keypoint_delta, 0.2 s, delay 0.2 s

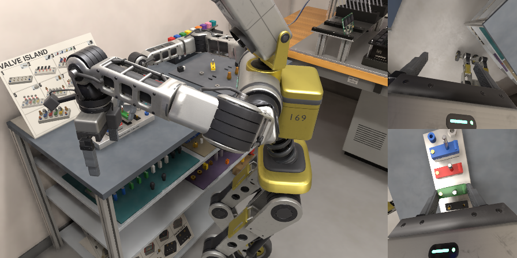R -265 741 1129, -29 90 -32, -74 0 67, 64. L -194 489 587, 0 100 0, 15 0 99, 110. Base. Camera 805, 0 59 81, 100 -1 0

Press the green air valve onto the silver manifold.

R499505500496500504505500496 B500500500
